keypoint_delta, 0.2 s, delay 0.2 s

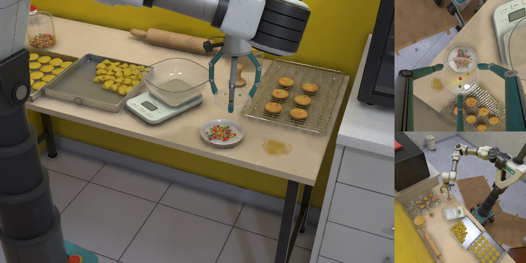R 112 731 1183, 0 100 1, 13 -1 99, 98, tips 0 -55 199, 48 28 199, -48 28 199. Base. Camera 1608, 1 58 81, 100 -2 0

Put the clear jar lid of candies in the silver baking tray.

R480500510506499513492500485t500506500i491495499m508494500 B500500500
